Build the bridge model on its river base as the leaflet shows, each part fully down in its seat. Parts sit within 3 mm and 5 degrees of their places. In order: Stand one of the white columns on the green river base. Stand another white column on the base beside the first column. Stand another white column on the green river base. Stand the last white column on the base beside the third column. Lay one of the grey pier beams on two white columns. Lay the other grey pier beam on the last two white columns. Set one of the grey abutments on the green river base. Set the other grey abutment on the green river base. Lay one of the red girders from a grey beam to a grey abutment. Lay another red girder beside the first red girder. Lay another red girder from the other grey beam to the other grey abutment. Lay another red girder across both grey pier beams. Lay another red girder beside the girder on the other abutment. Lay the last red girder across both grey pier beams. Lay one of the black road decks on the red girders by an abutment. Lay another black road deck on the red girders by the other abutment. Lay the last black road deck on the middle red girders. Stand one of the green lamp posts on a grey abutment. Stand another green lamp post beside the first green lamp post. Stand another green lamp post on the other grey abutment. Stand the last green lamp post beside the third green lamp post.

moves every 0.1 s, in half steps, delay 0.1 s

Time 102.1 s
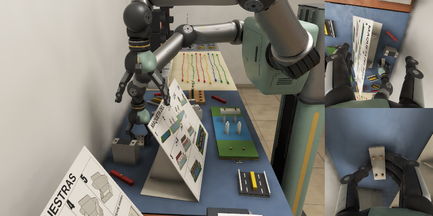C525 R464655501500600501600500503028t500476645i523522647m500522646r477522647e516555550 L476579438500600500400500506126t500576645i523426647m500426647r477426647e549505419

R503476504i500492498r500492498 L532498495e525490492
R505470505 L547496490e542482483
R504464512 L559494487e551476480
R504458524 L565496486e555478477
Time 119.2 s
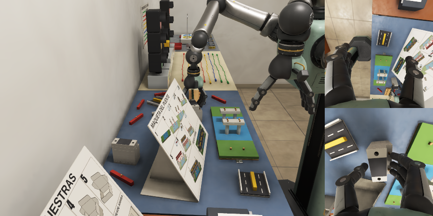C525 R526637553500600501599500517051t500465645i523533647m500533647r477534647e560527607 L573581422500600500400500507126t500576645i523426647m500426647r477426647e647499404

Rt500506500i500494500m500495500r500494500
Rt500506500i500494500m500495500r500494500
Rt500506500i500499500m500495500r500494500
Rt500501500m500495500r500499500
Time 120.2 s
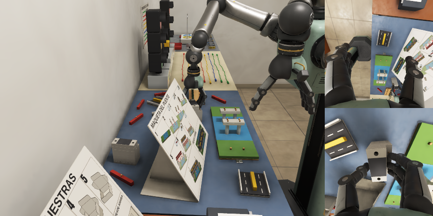C525 R526637553500600501599499517036t500471645i523529647m500524647r477529647e560527607 L574581422500600500400500507126t500576645i523426647m500426647r477426647e647499404

Rt500525491i500485496
Rr500484496
hold
hold
R500496502498500502500
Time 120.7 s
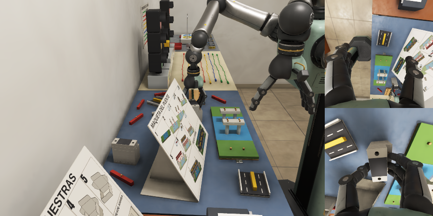C525 R526637553501600501599499517034t500473645i523529647m500524647r477529647e560527607 L574581422500600500400500507126t500576645i523426647m500426647r477426647e647499404

R500492502
R500488502i500489497m500484495r500489497
R502482502
R504476501
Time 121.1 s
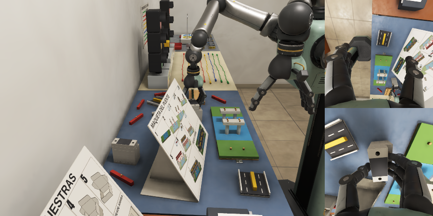C525 R525636553501600500599499517034t500474644i523526646m500526647r477526646e560526608 L573582422501600500400500507126t500576645i523426647m500426647r477426647e647499404

R502472502
R500472502
R502474500
R502478500
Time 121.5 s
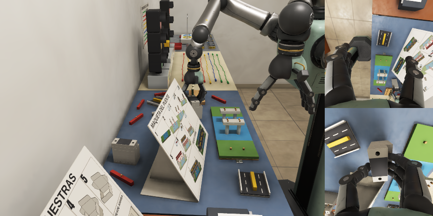C525 R526631553500600500599500517034t500474644i523526646m500526647r477526646e562523609 L574581422500600500400500507126t500576645i523426647m500426647r477426647e647499404

R500480502
hold
R502494502
hold
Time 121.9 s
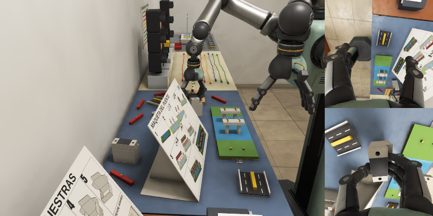C525 R525628553500600500599500517034t500474644i523526646m500526647r477526646e563522609 L573581422500600500400500507126t500576645i523426647m500426647r477426647e647499404

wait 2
R502498502 L502496502
Re497494494 L502492502e496492501
R502498502e495490493 L502484502e496484501
Re493488495 L504476501e496478499
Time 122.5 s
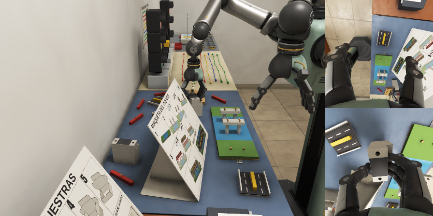C525 R526628553500600500599500517034t500474644i523526646m500526647r477526646e563521609 L573580422500600500400500507126t500576645i523426647m500426647r477426647e647499404

Re489490496 L504472501e496472499
Re489488494 L503468504e494466501
Re487486494 L502462502e494462501
Re487486494 L502460502e494460501
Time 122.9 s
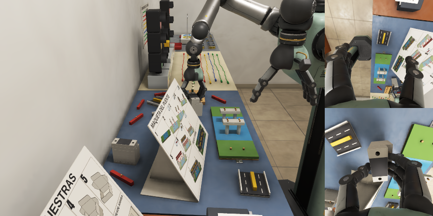C525 R526628553500600500599500517034t500474644i523526646m500526647r477526646e561518608 L574574422500600500400500507126t500576645i523426647m500426647r477426647e647493404

Re487484494 L502458502e494460501
Re489486492 L502460502e494460501
Re489486494 L502462502e494462499
Re491488493 L502466502e494466499
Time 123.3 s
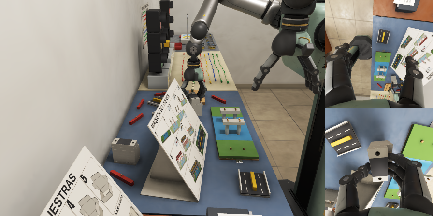C525 R526628553500600500599499517034t500474644i523526646m500526647r477526646e559515607 L573565421500600500400500507126t500576645i523426647m500426647r477426647e647484404

Re493490495 L503470504e494470501
R502496502e493492495 L503476504e496476501
Re495494497 L504482501e496484501
Le496492501
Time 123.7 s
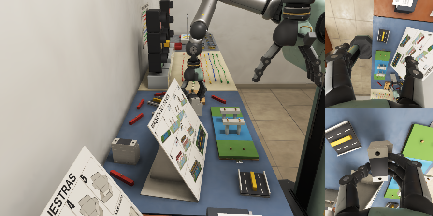C525 R525628553500600500599500517034t500474644i523526646m500526647r477526646e557512606 L573560422500600500400500507126t500576645i523426647m500426647r477426647e647478404

L502496502
hold
Rt500522492i500490498m500483494
hold
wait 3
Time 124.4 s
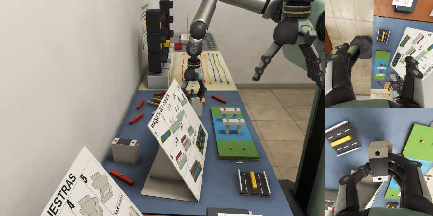C525 R526628553500600500599500517034t500474645i523526646m500525646r477526646e557512606 L573559422500600500400500507126t500576645i523426647m500426647r477426647e647477404

R505496505500504500500
R511494508500510500500e500510514
R518492511500520500500e502520528
R523492517500530500500e505518532
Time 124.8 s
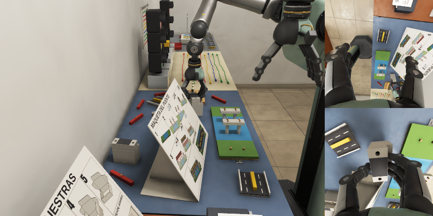C525 R528627554500600500600500508034t500474645i523526646m500525646r477526646e557514609 L573559421500600500400500507126t500576645i523426647m500426647r477426647e647477404

R527492520500532500500e509510529
R527492520500534500500e510502525
R527490518500534500500
R527490518500534500500
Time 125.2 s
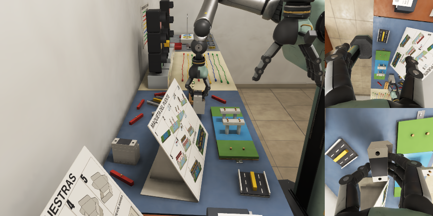C525 R533626558500600500598500482034t500474645i523526646m500525646r477526646e559515616 L573559422500600500400500507126t500576645i523426647m500426647r477426647e647477404

R529492518500534500500
R529492518500534498500
R529492518500534498500
R529494518500532500500
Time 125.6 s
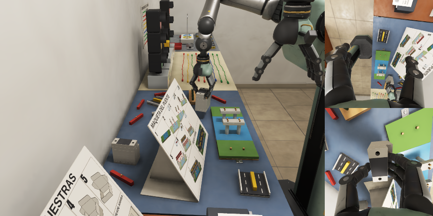C525 R538625561501600500592499460034t500474645i523526646m500525646r477526646e561516620 L573559422500600500400500507126t500576645i523426647m500426647r477426647e647477404

R529494516500532500500
R528494512500534500500
R530496509500534498500e508502515
R531498505498534498500e506502513
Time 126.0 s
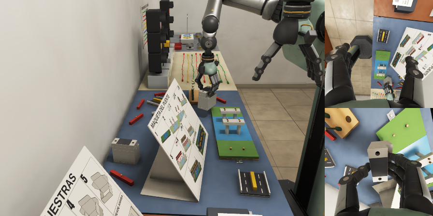C525 R545625564501600500579499438034t500474645i523526646m500525646r477526646e563517625 L573559422500600500400500507126t500576645i523426647m500426647r477426647e647477404

R533498503498534500500e506504515
R533500505498534500500e506506513
R533500505498534498500e508506513
R533496503498534498500
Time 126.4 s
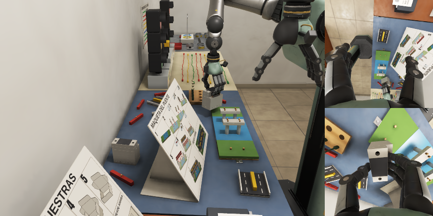C525 R552625565501600498560498420034t500474645i523526646m500525646r477526646e565518628 L573559422501600500400500507126t500576645i523426647m500426647r477426647e647477404

R533498505500534498500
R533498505500534500500
R533500505498532500500
R533500505498532498500t500521493r500488497
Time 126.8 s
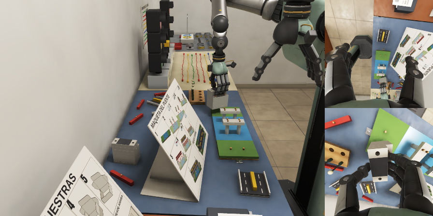C525 R559625566501600497534497406034t500474645i523526646m500525646r477526646e567519632 L573559422500600500400500507126t500576645i523426647m500426647r477426647e647477404

R533500505498534498500
R533498505498534498500
R533500505500534500500
R531502505500534500500e503502504
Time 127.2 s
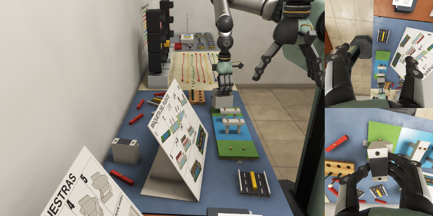C525 R566626567501600496512496401034t500474645i523526646m500525646r477525646e568521634 L573559422500600500400500507126t500576645i523426647m500426647r477426647e647477404

R527504504498528498500e505502503
R518506501498520500500
R512510502500510500500
R506512501
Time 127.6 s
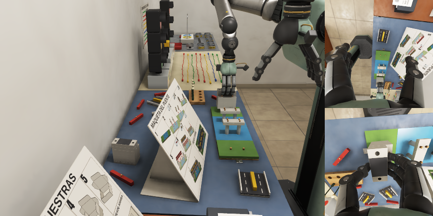C525 R570627567500600495493495400034t500474645i523526646m500525646r477525646e569522635 L573559422500600500400500507126t500576645i523426647m500426647r477426647e647477404

R502508502
hold
hold
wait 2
R502498498500500500500
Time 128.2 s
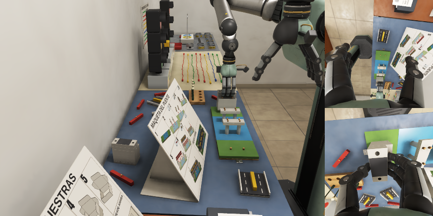C525 R571629567500600495492496400034t500474645i523526646m500525646r477525646e568524635 L573559422500600500400500507126t500576645i523426647m500426647r477426647e647477404

R504500497502502498500
hold
R502498500502500500500
R502500500
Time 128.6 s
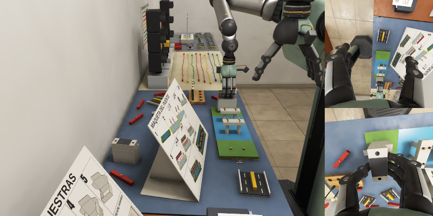C525 R571630567501600496491496400034t500474645i523526646m500525646r477525646e567524634 L573559422500600500400500507126t500576645i523426647m500426647r477426647e647477404

hold
R502502502
R502502502
R502502502
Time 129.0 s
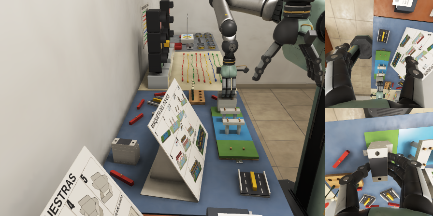C525 R571630567501600497492497400034t500474645i523526646m500525646r477525646e566524633 L573559422500600500400500507126t500576645i523426647m500426647r477426647e647477404

R500502502
R500504502
R502504500
R502502500
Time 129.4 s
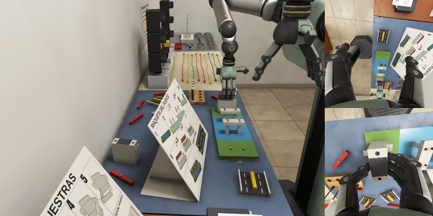C525 R571632567501600497492497400034t500474645i523526646m500525646r477525646e566525633 L573559422500600500400500507126t500576645i523426647m500426647r477426647e647477404

R502500502
R502500502
R502502502
hold
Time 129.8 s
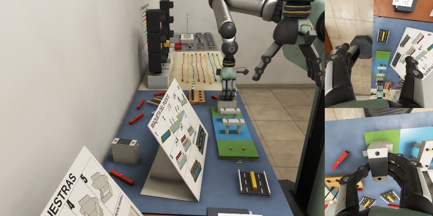C525 R571633567501600497492497400034t500474645i523526646m500525646r477525646e566526633 L573559422500600500400500507126t500576645i523426647m500426647r477426647e647477404

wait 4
R502500500t500511497i500496499m500491497r500494498
Rt500499500i500499500m500499500r500499500
Ri500501500m500501500r500501500
Ri500501500m500501500r500501500
Rt500500499i500502500m500501500r500502500
Ri500502500m500501500r500502500
Rt500495500i500506500m500505500r500506500
Rt500491500i500510500m500508500r500511500
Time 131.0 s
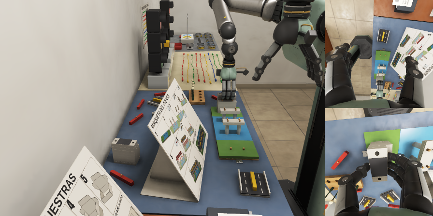C525 R571633567501600497492497400038t500471645i523527646m500527646r477526646e566526633 L573559422500600500400500507126t500576645i523426647m500426647r477426647e647477404

Rt500491500i500511500r500512500
Rt500495500i500506500
Ri500501500r500502500
Ri500498500r500498500
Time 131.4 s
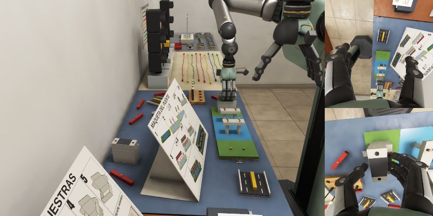C525 R571633567501600497492497400053t500464645i523537646m500534646r477537646e566526633 L573559422500600500400500507126t500576645i523426647m500426647r477426647e647477404

hold
hold
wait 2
R502492502
R502480502
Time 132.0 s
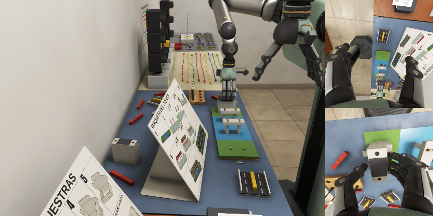C525 R571633567501600497492497400054t500463645i523535647m500535646r477536646e566526633 L573559422500600500400500507126t500576645i523426647m500426647r477426647e647477404

R502470502
R500464502
R496466503500496500500
R486472502500490500500
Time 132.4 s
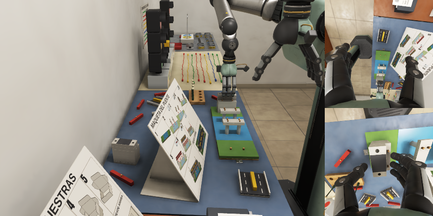C525 R571627567501600497492497400054t500463645i523535647m500535646r477536646e568522634 L573559422500600500400500507126t500576645i523426647m500426647r477426647e647477404

R473474506502484502500
R461468510504478501500e508470499
R456468513504472501500e508470501
R454474517502470502500e511480506
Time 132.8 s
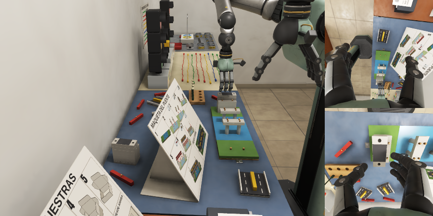C525 R565621568501600498504498400054t500463645i523535647m500535646r477536646e570517634 L573559422500600500400500507126t500576645i523426647m500426647r477426647e647477404

R455482521500468500500e510490511
R455490525500466500500e510496511
R455494525500466502500
R457492523500466502500
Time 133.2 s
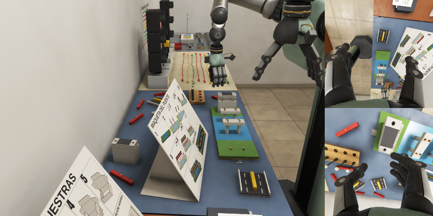C525 R554617572501600499528499404054t500463645i523535647m500535646r477536646e572514637 L574559422500600500400500507126t500576645i523426647m500426647r477426647e647477404

R457490523500468500500
R457492523500466500500
R457492523500466502500
R457492525500466502500
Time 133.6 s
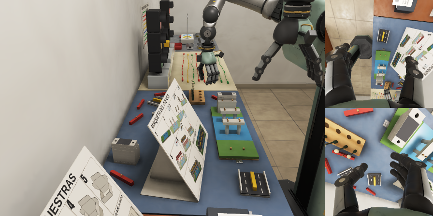C525 R544615577501600499552499414054t500463645i523535647m500535646r477536646e573514638 L573559422500600500400500507126t500576645i523426647m500426647r477426647e647477404

R459492525500466500500e499490492
R459492523500466500500
R457490523500466502500
R457490523500466502500
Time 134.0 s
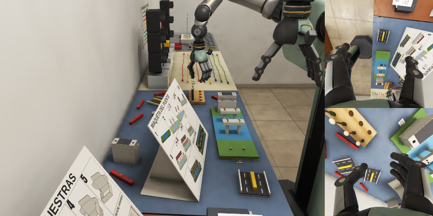C525 R533614583501600499574499433054t500463645i523535647m500535646r477536646e574512637 L573559422500600500400500507126t500576645i523426647m500426647r477426647e647477404

R459492523500468502500
R457492523500466502500
R459490521502468500500
R466492518502474500500
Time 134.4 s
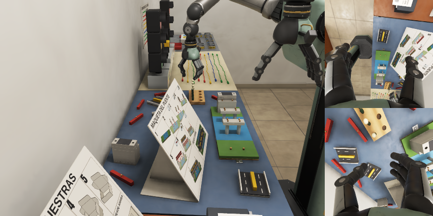C525 R524612588500600499587499452054t500463645i523535647m500535646r477536646e573511636 L573559422500600500400500507126t500576645i523426647m500426647r477426647e647477404

R474494514500478502500
R482496511500484502500
R491496507500492500500
hold
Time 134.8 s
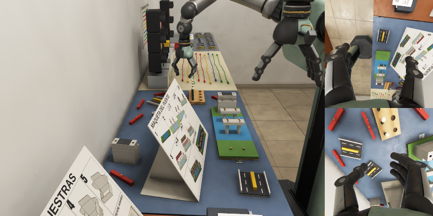C525 R517611591500600500594500467054t500463645i523535647m500535646r477536646e571510633 L573559422500600500400500507126t500576645i523426647m500426647r477426647e647477404

hold
R502500500
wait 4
L504498499
R502498502 L506500497502496502500
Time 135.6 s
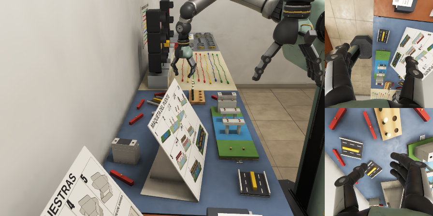C525 R517611591501600500595499468054t500463645i523535647m500535646r477536646e571510633 L573559422500600500400500507126t500576645i523426647m500426647r477426647e647477404

L505502495504494501500
L507502491505492503500
L509504491505490503500
L510508488507488503500
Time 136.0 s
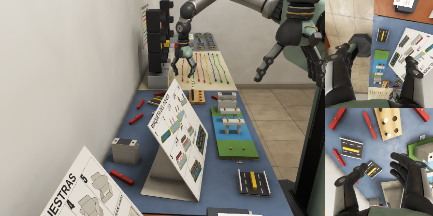C525 R517611591501600500595499468054t500463645i523535647m500535646r477536646e571510633 L575560420498600504400498500126t500576645i523426647m500426647r477426647e650480401

L510508488509486505500
L510510488511484504500
L511514490511482504500
L511518492513482504500
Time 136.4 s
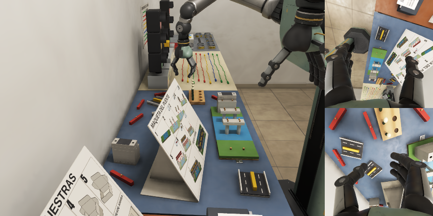C525 R517611591501600500595499468054t500463645i523535647m500535646r477536646e571510633 L576563417494599511401496488126t500576645i523426647m500426647r477426647e655487396

L509520494515482504500
L508524497515482504500
L506526501516482501500e514548473
L503528508518484501500e507556470
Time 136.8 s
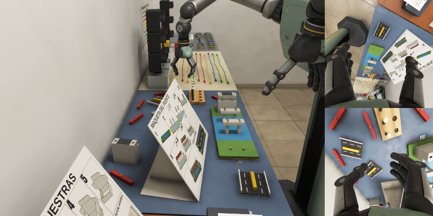C525 R517611591501600500595499468054t500463645i523535647m500535646r477536646e571510633 L577567417490597520403495476126t500576645i523426647m500426647r477426647e659495392

L500532512518484501500e504562471
L497534519518486499500e498564472
L494532527520488499500e490568473
L491532532520490497500e484568474
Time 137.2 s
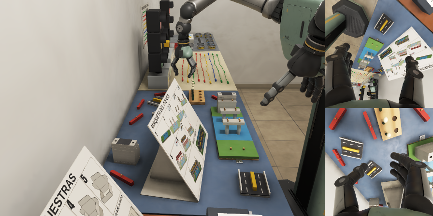C525 R517611591501600500595499468054t500463645i523535647m500535646r477536646e571510633 L576575420487593533407500464126t500576645i523426647m500426647r477426647e661508386

Re499494496 L488532538518492497500e474566476
L485530543515494496500e468564477
L484526549515496494500e458558480
L484524551513498494500e453556485
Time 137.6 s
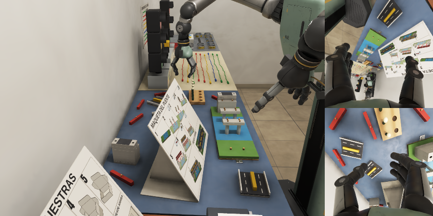C525 R517611591501600500595499468054t500463645i523535647m500535646r477536646e571510633 L573582429487588545409508459126t500576645i523426647m500426647r477426647e657522381

L482520553511500494500e447548488
L482518555509502493500e442540491
L483516557505502493500e436530494
L486514555501504492500e433524499
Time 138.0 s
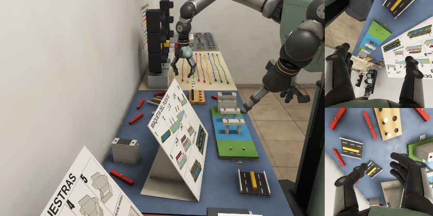C525 R517611591501600500595499468054t500463645i523535647m500535646r477536646e571510633 L568587442493585552410517460126t500576645i523426647m500426647r477426647e643535378

L484506551499506492500
L489508546497504492500
L489506542493504493500e436496508
L492504536489504494500e437482510
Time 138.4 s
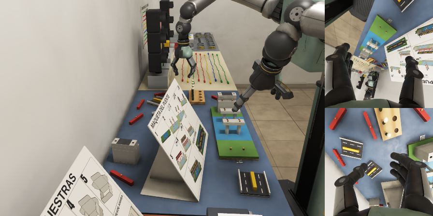C525 R517611591501600500595499468054t500463645i523535647m500535646r477536646e571510633 L565589451499586551410521463126t500576645i523426647m500426647r477426647e632536379

L493500530485504496500e441474511
L493500521483502497500e444474515
L492498515483502497500e450466514
L493500509481500497500e454460517
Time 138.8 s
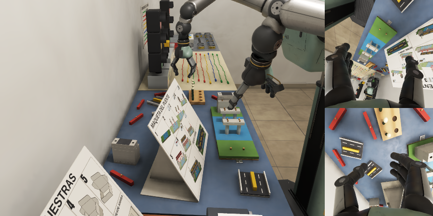C525 R517611591501600500595499468054t500463645i523535647m500535646r477536646e571509633 L563590456504591541410520463126t500576645i523426647m500426647r477426647e619532381

L494498501482498499500e461458520
L495496495480498499500e466458518
L494494491480496499500e471454519
L494494489480496501500e475456520
